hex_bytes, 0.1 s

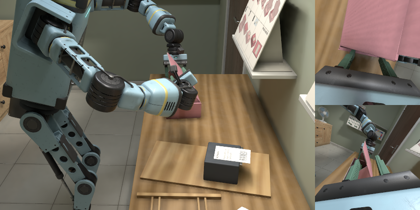R 75 550 1328, -6 1 100, 80 -60 6, 45. L 78 690 1602, 3 92 -39, -100 0 -7, 70. Base. Camera 770, -1 46 89, 100 1 0

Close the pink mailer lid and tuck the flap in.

7FF7D18487FF8007A59D58008008008008008005D4800800800
